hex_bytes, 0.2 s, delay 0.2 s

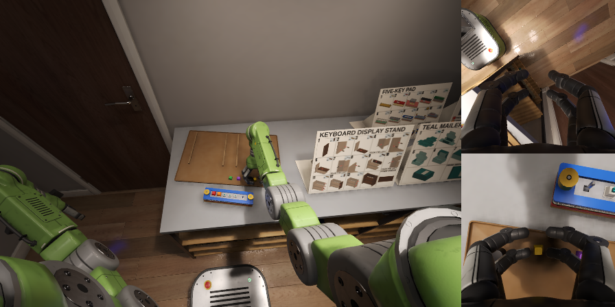R 122 746 407, 4 91 -41, -100 0 -9, 23, tips 18 -20 131, 18 19 131, -18 20 130, -18 -19 131. L -563 632 202, 0 100 0, -89 0 45, 31, tips 18 23 147, 18 -23 147, -18 -24 146, -18 23 146. Base. Head -6 52. Camera 770, 0 79 61, 100 0 0

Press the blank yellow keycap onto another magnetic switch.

7E8800835800800800D25800800800800800800800800800800800800800800800800800800C13800800800800800800800800800800800800800800800800800
